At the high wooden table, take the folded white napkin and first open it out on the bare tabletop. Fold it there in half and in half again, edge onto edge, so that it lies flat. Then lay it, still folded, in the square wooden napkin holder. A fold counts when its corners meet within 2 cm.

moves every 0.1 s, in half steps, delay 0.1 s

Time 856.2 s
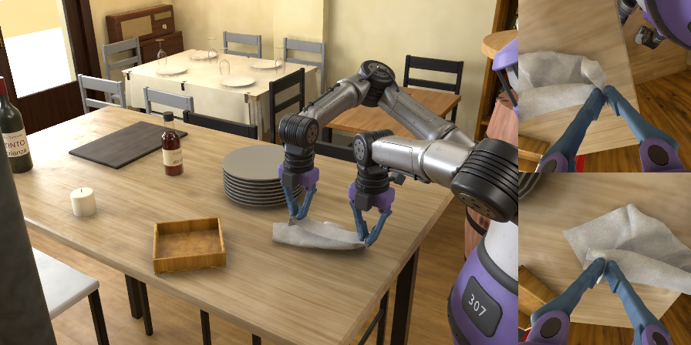C525 R517660520500600500578500438002e569597581 L552658490500600500578500438002e579585417

hold
hold
hold
hold
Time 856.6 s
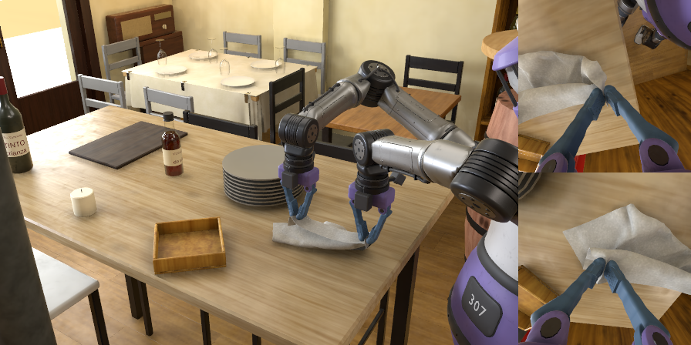C525 R517660520500600500578500438002e569597581 L552658490500600500578500438002e579585417

hold
hold
hold
hold
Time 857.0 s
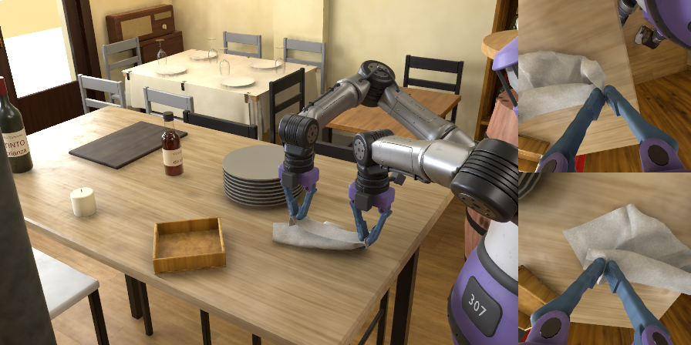C525 R517660520500600500578500438002e569597581 L552658490500600500578500438002e579585417

hold
hold
hold
hold
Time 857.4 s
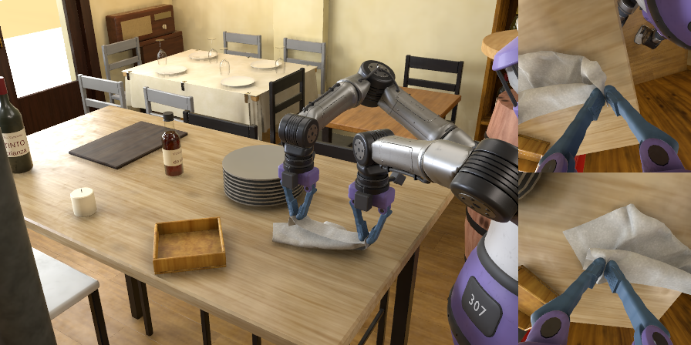C525 R517660520500600500578500438002e569597581 L552658490500600500578500438002e579585417

hold
hold
hold
hold
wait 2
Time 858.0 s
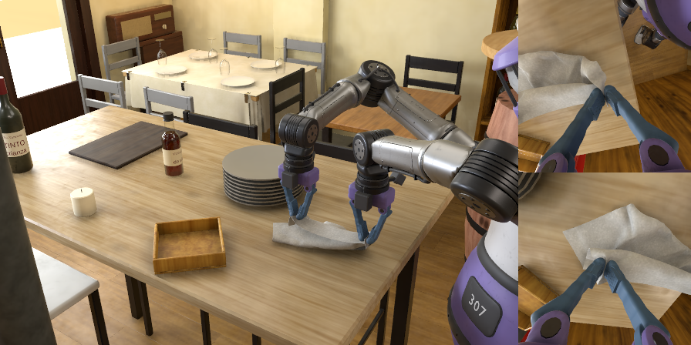C525 R517660520500600500578500438002e569597581 L552658490500600500578500438002e579585417

hold
hold
hold
hold
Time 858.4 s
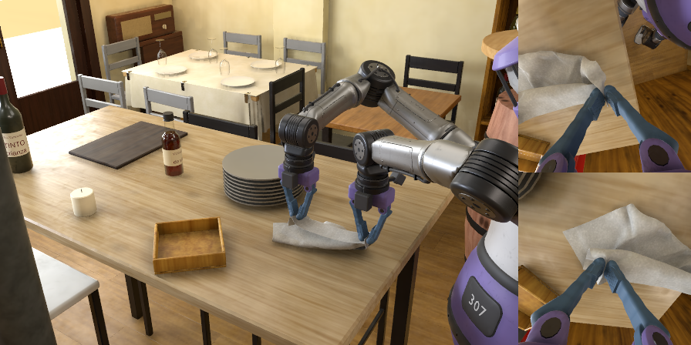C525 R517660520500600500578500438002e569597581 L552658490500600500578500438002e579585417

hold
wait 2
R503484507500498500500 L504484509504500500500
R509464518501498502500 L511464519512498501500
R516444528503498505500 L518442529518498505500
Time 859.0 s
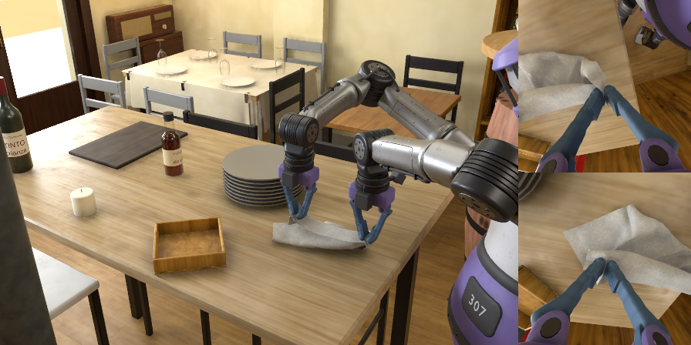C525 R517658520500600500579500438002e569597581 L553657491500600501578501438002e579584417

R520430532504496505500 L524426535522498505500
R521424534504496505500 L524420540524496504500
R519424535504498505500e528492517 L521420539523496502500e522472485
R518424532506498504500e523492511 L519420535521498503500e522474491
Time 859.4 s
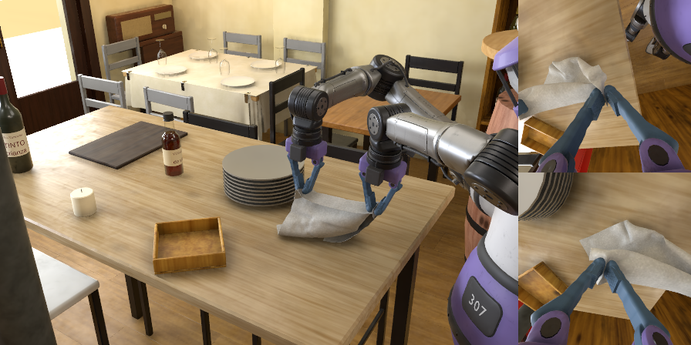C525 R521644527496600502580505440002e577595586 L557642498496598517579513441002e583579413

R516422528506498504500 L520418532519498502500e522478494
R514420524504496505500 L521418530516498501500
R513418523504496503500e525470497 L519416531514496502500
R514420524504498503500e534454488 L518416532514496502500
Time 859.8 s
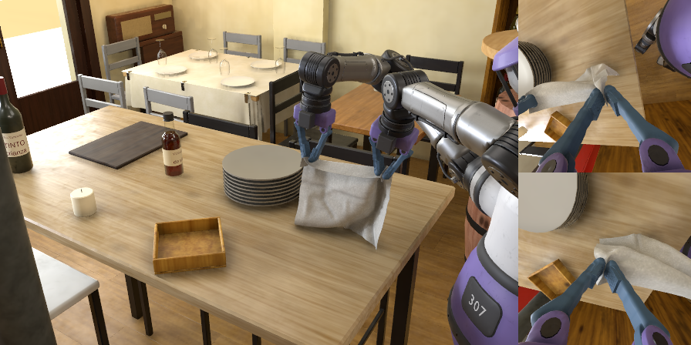C525 R525626534492600505581509442002e582592587 L562623506495595531580523445002e588574412

R515422522504498505500e543444484 L518420529514498502500
R512436516e539454483 L516436523512500501500
R508454512504498503500e523472489 L511454517507500501500
R502478508 L503478510
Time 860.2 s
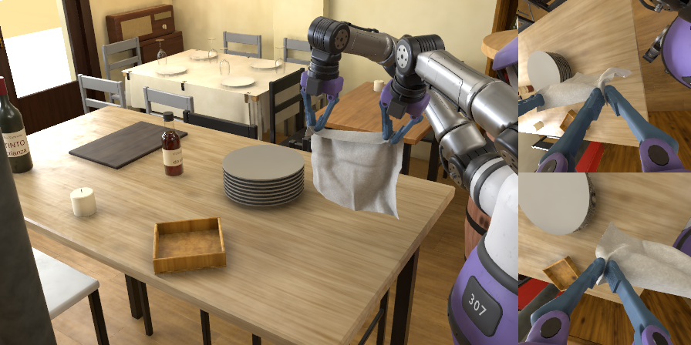C525 R528609538489599507582513444002e590582584 L566606512493591540581529449002e592570414

R497494504500500500500 L499494503
R498502501
hold
hold
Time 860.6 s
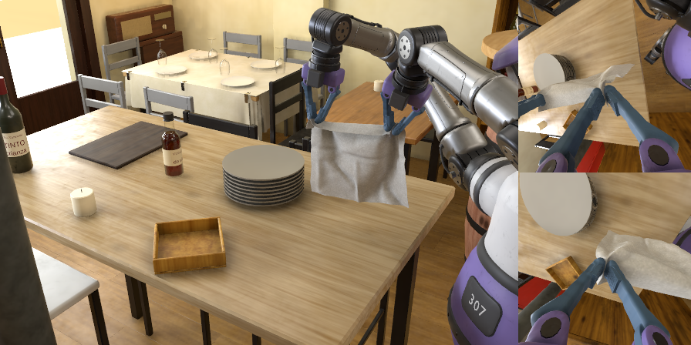C525 R528607539489599508582513444002e591581584 L567603513493591541581530449002e593570415

R500500500
hold
hold
hold
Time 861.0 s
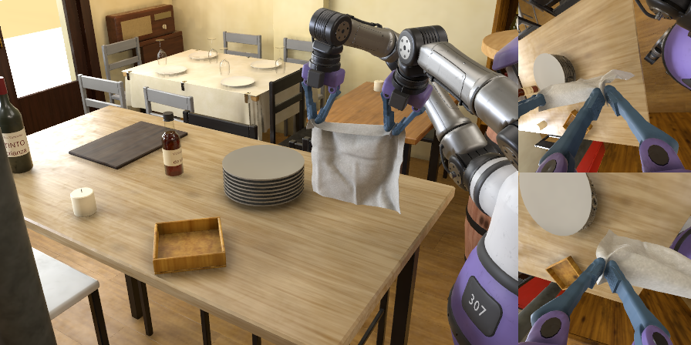C525 R528607539489599508582513444002e591581584 L567603513493591541581530449002e593570415

hold
hold
hold
hold
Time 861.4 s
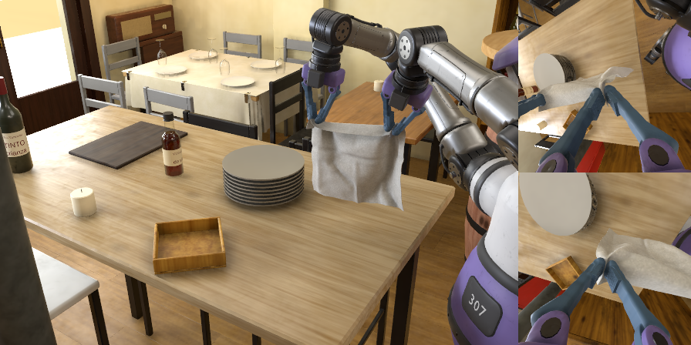C525 R528607539489599508582514444002e591581584 L567603513493591541581530449002e593570415

hold
hold
hold
hold
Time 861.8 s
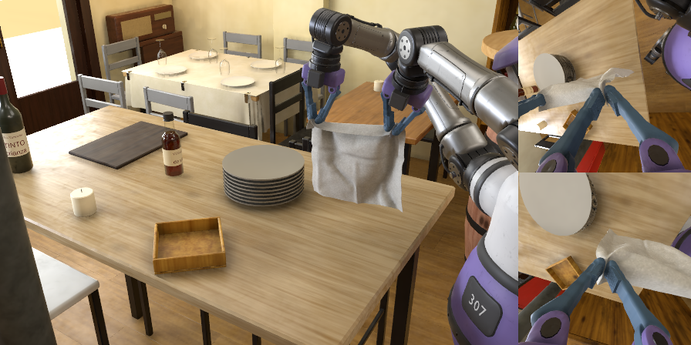C525 R528607539489599508582514444002e591581584 L567603513493591541581530449002e593570415

hold
hold
hold
hold
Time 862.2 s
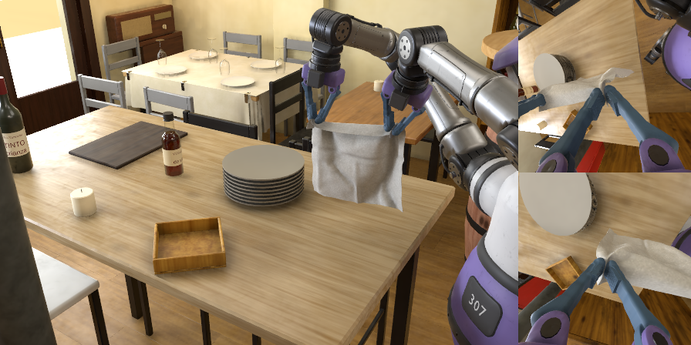C525 R528607539489599508582514444002e591581584 L567603513493591541581530449002e593570415

hold
hold
hold
hold
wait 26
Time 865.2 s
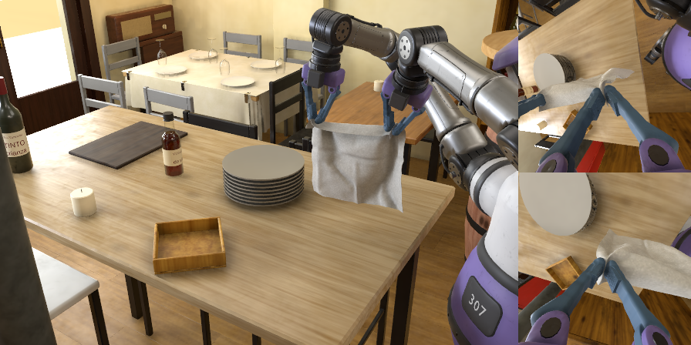C525 R528607539489599508582514444002e591581584 L567603513493591541581530449002e593570415

hold
hold
hold
hold
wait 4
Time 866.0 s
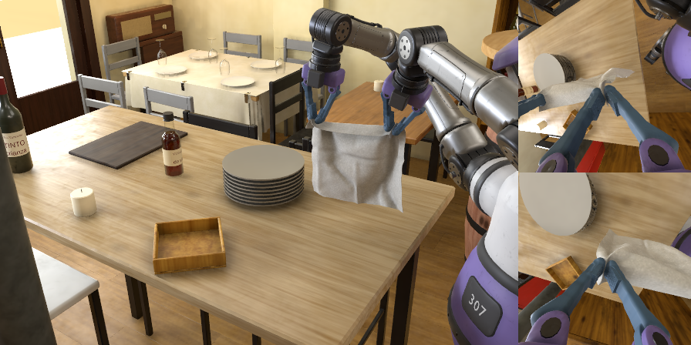C525 R528607539489599508582514444002e591581584 L567603513493591541581530449002e593570415

hold
hold
hold
hold
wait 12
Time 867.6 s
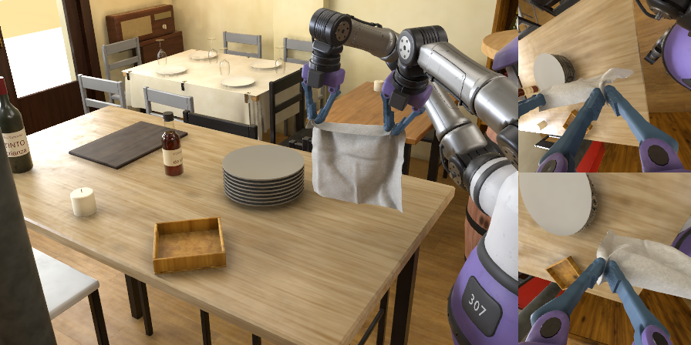C525 R528607539489599508582514444002e591581584 L567603513493591541581530449002e593570415

hold
hold
hold
hold
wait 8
